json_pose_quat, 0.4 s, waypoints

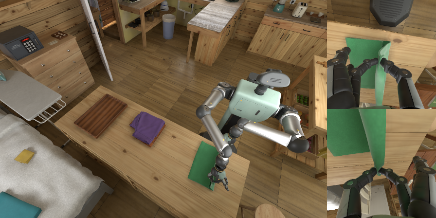R 683 -20 151, 27 19 -94, -11 98 16, 1, tips 0 -19 144, 23 78 145, 0 -1 145, -23 86 142. L 375 -46 156, 0 -3 -100, -6 100 -3, 1, tips 0 5 145, 23 -77 145, 0 -14 146, -23 -77 145. Base. Camera 1085 -239 1312, -53 -29 -80, -50 87 2
{"right": {"position": [0.683, -0.020, 0.151], "rotation": [0.140, -0.041, 0.985, 0.089], "gripper": 0.001, "thumb": [0.000, -0.019, 0.144], "index": [0.023, 0.078, 0.145], "middle": [0.000, -0.001, 0.145], "ring": [-0.023, 0.086, 0.142]}, "left": {"position": [0.375, -0.046, 0.156], "rotation": [0.002, 0.029, -0.999, 0.016], "gripper": 0.001, "thumb": [0.000, 0.005, 0.145], "index": [0.023, -0.077, 0.145], "middle": [0.000, -0.014, 0.146], "ring": [-0.023, -0.077, 0.145]}, "base": [0.000, 0.000, 0.000]}

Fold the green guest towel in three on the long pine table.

{"right": {"position": [0.687, -0.075, 0.131], "rotation": [0.115, -0.038, 0.988, 0.092], "gripper": 0.000, "thumb": [0.000, 0.001, 0.135], "middle": [0.000, -0.028, 0.126], "ring": [-0.023, 0.087, 0.141]}, "left": {"position": [0.378, -0.101, 0.135], "rotation": [0.001, 0.029, -0.999, 0.018], "gripper": 0.000, "thumb": [0.000, -0.016, 0.132], "index": [0.023, -0.078, 0.145], "middle": [0.000, 0.018, 0.128], "ring": [-0.023, -0.078, 0.145]}}
